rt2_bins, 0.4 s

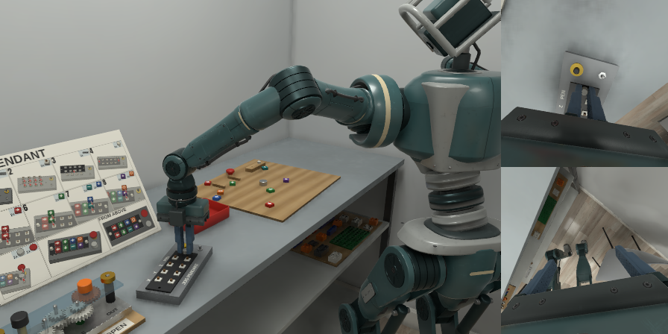R 358 -213 204, 0 0 -100, 0 -100 0, 110. L -22 686 43, 0 0 -100, -39 -92 0, 11. Base. Camera -919 695 549, 93 -17 -33, -18 -98 0

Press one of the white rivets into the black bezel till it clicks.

0 128 128 128 128 128 128 0 128 128 130 128 128 128 194 128 128 128
